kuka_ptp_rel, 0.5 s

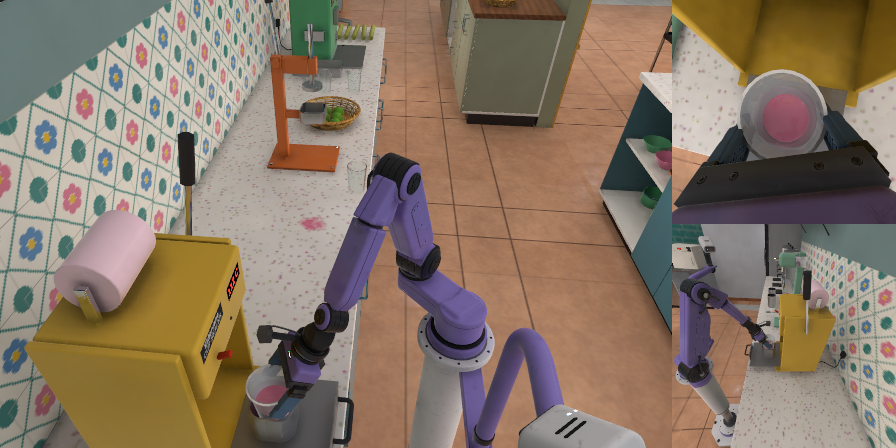R joints 45 -102 19 127 -69 19 -81, 363 188 148, 50 19 -85, 36 -93 0, 83. Camera 183 702 995, 9 -77 -63, -99 -11 0

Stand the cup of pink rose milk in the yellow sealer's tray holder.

PTP_REL {A1 1.04, A2 -0.89, A3 1.44, A4 -0.47, A5 -2.56, A6 -0.36, A7 2.57}
GRIP(94.0)
